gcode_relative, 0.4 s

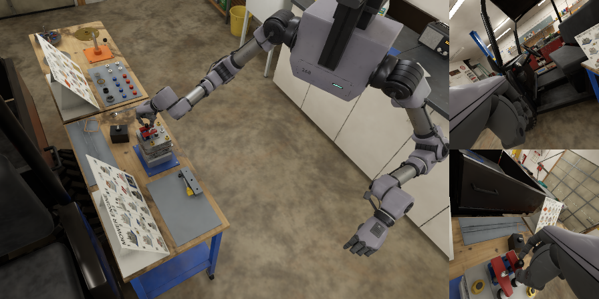R 413 -581 217, -1 0 -100, 16 -99 0, 10, tips 14 30 124, 22 64 125, 5 45 63, -12 43 56, -28 40 51. L 436 359 280, 32 -14 -94, -94 9 -34, 0, tips 21 -44 80, 20 -47 125, 5 -44 74, -11 -40 66, -27 -37 60. Base. Camera 1036 167 1256, -55 -30 -78, -57 81 9

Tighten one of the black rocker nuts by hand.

T1 G91 G1 X0.2 Y-0.5 Z-0.2 A0.0 B0.0 C12.8 S11.1
T1 M100 (thumb) 0.1 -1.0 0.5
T1 M100 (index) 0.3 1.3 0.0
T1 M100 (middle) 0.0 -1.2 7.9
T1 M100 (ring) 0.1 -2.3 6.6
T1 M100 (little) 0.2 -1.5 6.0
